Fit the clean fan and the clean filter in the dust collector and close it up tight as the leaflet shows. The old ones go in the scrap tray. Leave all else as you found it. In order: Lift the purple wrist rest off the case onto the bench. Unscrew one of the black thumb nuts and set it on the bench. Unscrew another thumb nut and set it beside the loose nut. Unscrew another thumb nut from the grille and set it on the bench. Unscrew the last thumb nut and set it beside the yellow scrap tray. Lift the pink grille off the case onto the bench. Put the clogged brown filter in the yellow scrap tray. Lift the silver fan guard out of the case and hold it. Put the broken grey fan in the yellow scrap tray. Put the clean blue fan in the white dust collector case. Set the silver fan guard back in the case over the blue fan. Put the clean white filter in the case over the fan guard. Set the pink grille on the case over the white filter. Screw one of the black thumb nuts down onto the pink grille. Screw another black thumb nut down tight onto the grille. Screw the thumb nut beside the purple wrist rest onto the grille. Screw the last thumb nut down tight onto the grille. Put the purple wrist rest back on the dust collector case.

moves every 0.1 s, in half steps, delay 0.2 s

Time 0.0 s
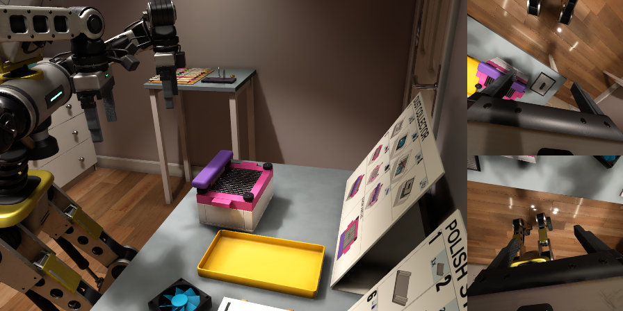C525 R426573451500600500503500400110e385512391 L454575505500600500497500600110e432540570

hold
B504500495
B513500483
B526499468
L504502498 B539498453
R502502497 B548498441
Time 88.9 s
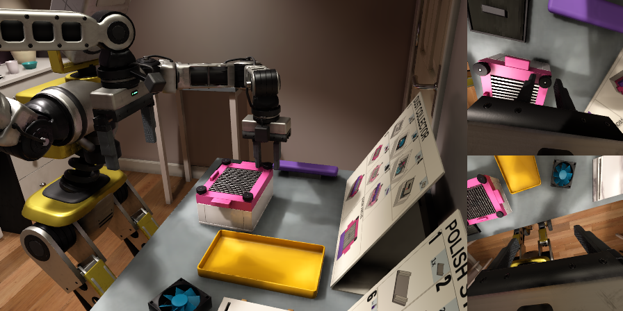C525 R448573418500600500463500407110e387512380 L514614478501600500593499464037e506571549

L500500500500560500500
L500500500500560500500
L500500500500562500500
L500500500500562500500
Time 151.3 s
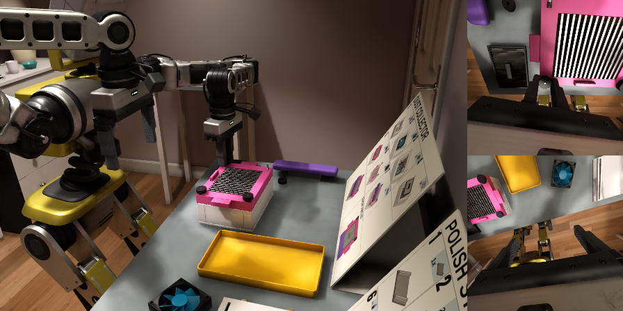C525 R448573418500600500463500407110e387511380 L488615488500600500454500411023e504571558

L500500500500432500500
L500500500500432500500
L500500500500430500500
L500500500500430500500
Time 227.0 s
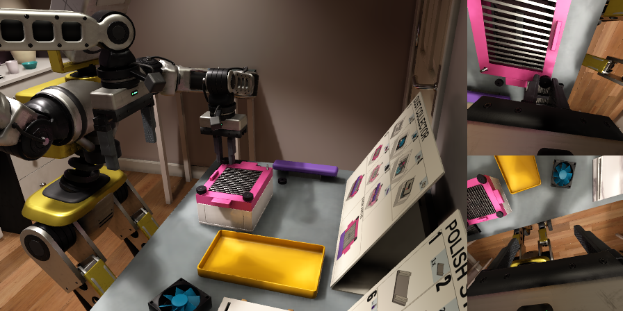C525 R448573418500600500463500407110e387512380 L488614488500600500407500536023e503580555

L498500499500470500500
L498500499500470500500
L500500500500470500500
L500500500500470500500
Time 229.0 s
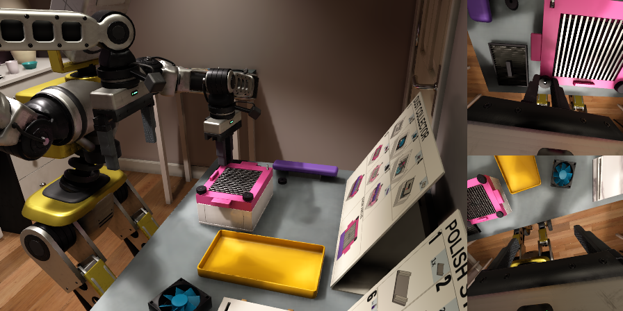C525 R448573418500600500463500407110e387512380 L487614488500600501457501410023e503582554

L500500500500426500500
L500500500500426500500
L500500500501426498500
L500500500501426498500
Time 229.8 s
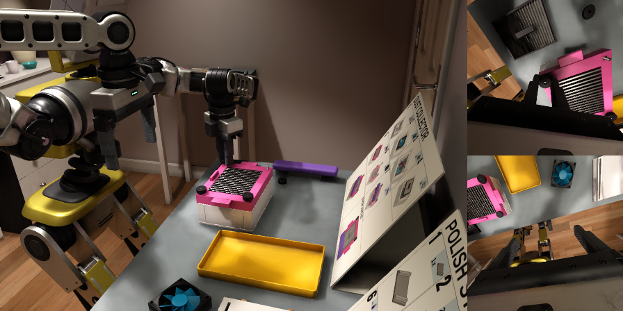C525 R448573418500600500463500407110e387512380 L487614488500600501559501420023e503583554

hold
hold
L500498500e502492501
hold
L500498500e502488504
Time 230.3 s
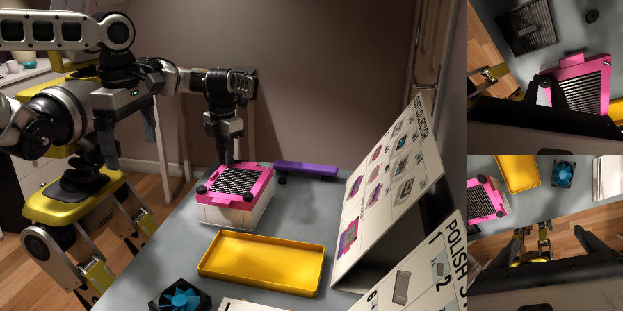C525 R448573418500600500463500407110e387512380 L487614488500600501562501421023e503583554

L500498500
Le502486501
L501498498
Le502488501
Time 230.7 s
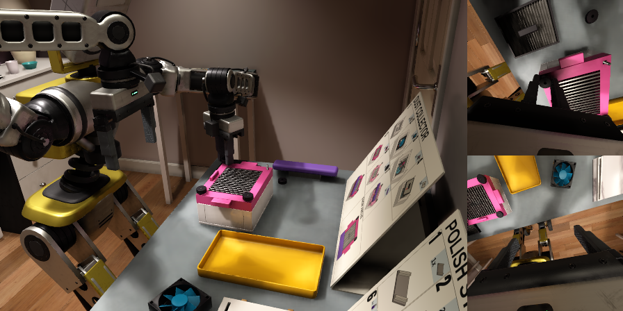C525 R448573418500600500463500407110e387512380 L487614488500600501562501421023e503581554

L498498499
Le501488503
L501498498
L501498498e502488501
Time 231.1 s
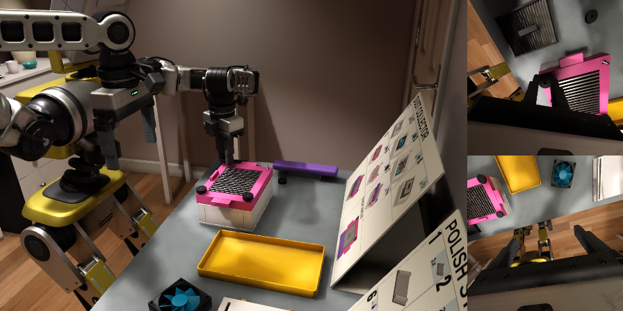C525 R448573418500600500463500407110e387512380 L487613488500600501562501422023e504578555

hold
L500500500
hold
hold
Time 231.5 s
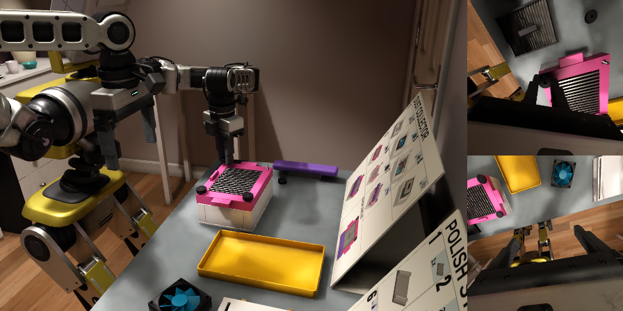C525 R448573418500600500463500407110e387512380 L487613488500600501562501421023e504576555

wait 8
L500502500
L500504500
L500504500
L500504500
hold
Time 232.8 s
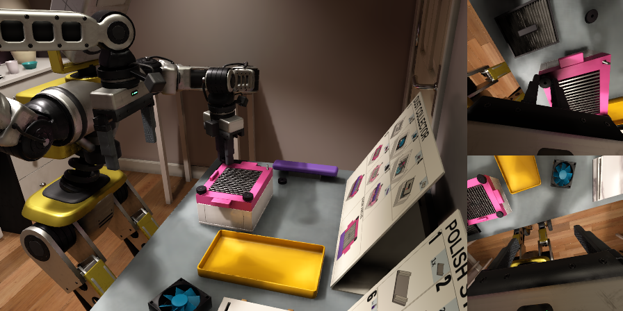C525 R448573418500600500463500407110e387512380 L487614488500600501562501421023e504576555

hold
L500500500500500500515
L500500500500500500513
hold
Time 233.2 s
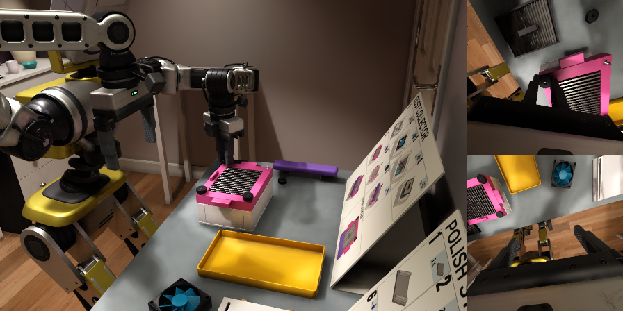C525 R448573418500600500463500407110e387512380 L487614488500600501562501421023e504577555

hold
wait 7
L500500500500508500500
L500500500500530500500
L500500500500552500500
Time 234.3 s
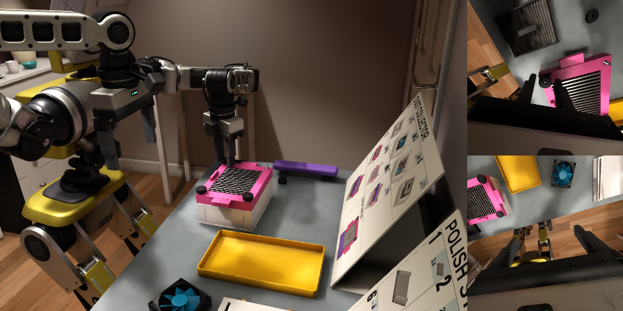C525 R448573418500600500463500407110e387512380 L487614488500600501561501421036e504577555

L500500500500560500500
L500500500500562500500
L500500500500562500500
L500500500500562500500
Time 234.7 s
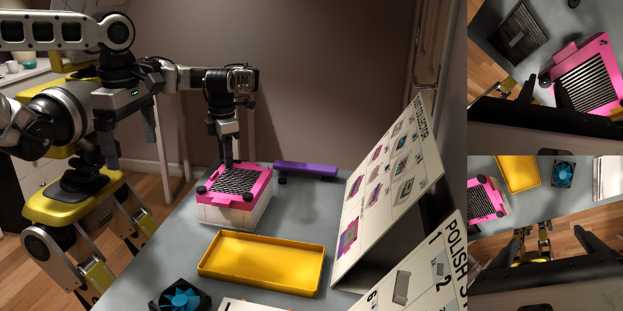C525 R448573418500600500463500407110e387512380 L487614488500600501528501404036e504577555

L500500500500562500500
L500500500499560502500
L500500500501560503500
L502500501502562501500
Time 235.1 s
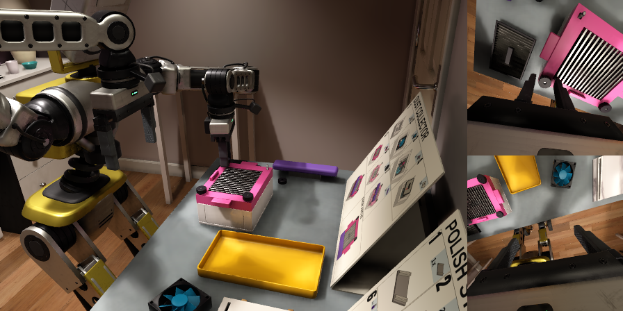C525 R448573418500600500463500407110e387512380 L487614488501600501481501402036e504577555

L500500500500562500500
L500500500498560499500
L500500500500560500500
L500500500500562500500
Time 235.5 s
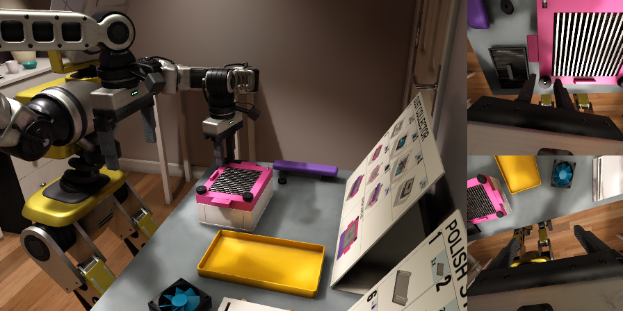C525 R448573418500600500463500407110e387512380 L487614488500600501439501421036e504577556

L500500500500562500500
L500500500500562500500
L500500500500560500500
L500500500500560500500
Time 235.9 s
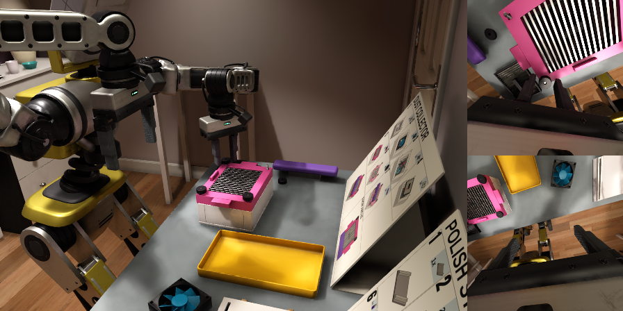C525 R448573418500600500463500407110e387512380 L487614488501600501410501456036e504577556

L500500500500562500500
L500500500501562503500
L500500500501560503500
L500500500500560500500
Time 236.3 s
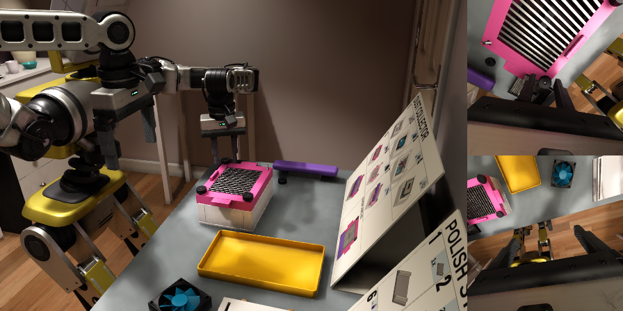C525 R448573418500600500463500407110e387512380 L487614488501600500400501501036e504577556

L500500500500562500500
L500500500500562500500
L500500500500562500500
L499500502500562500500
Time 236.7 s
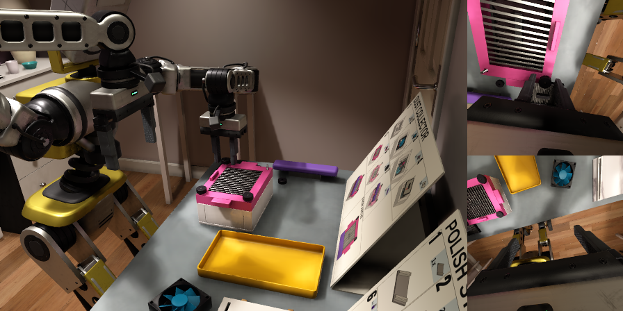C525 R448573418500600500463500407110e387512380 L487614488500600501411500546036e504577556

L499500502500554500500
L500500500500530500500
hold
hold
